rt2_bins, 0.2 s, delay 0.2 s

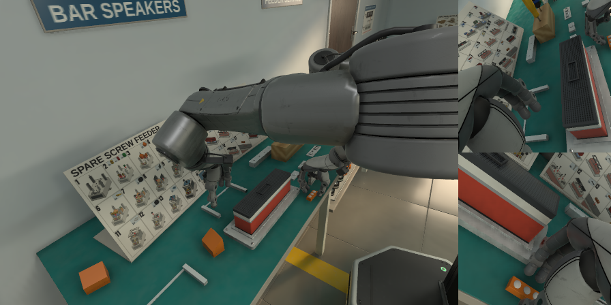R 445 99 30, 2 -1 -100, 96 -28 2, 28, tips 15 28 134, 26 73 136, 7 73 135, -11 43 72. L 634 364 177, -1 0 -100, -21 98 0, 65, tips 12 -11 134, 26 -91 136, 7 -91 135, -11 -43 71. Base. Camera 354 772 565, 44 -75 -49, -89 -45 -11

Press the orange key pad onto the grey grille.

0 129 127 126 128 128 128 192 128 129 128 128 127 128 128 127 128 128 128 128 128 128 128 128 128 128 96 128 128 128 128 128 128 128 128 128 128 128 128 128 128 128
